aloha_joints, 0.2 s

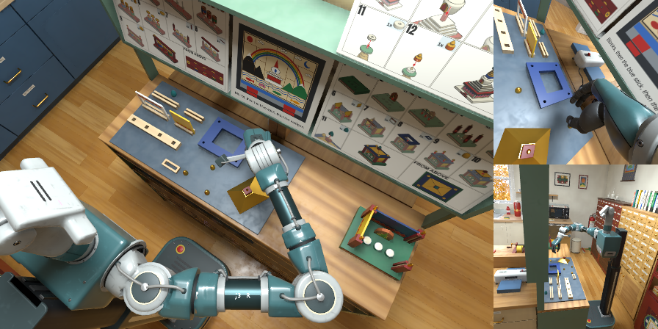R joints 87 61 -83 118 80 -57 18, 507 -113 152, 1 3 -100, 74 67 3, 26, tips 15 26 125, 24 67 126, 6 67 126, -10 40 66, -21 39 59. Torso joints 688. Base. Camera 183 -367 1027, 30 26 -92, 57 -82 -5
[1.514, 1.059, -1.451, 2.053, 1.397, -0.996, 0.313, 0.27, 0.015, 0.026, 0.125, 0.024, 0.067, 0.126, 0.006, 0.067, 0.126, -0.010, 0.040, 0.066, -0.021, 0.039, 0.059, 0.688, 0.000, 0.000, 0.000]

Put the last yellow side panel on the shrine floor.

[1.512, 0.860, -1.460, 2.090, 1.153, -1.113, 0.801, 0.27, 0.015, 0.026, 0.125, 0.024, 0.067, 0.126, 0.006, 0.067, 0.126, -0.010, 0.040, 0.066, -0.021, 0.039, 0.059, 0.689, 0.000, 0.000, 0.000]
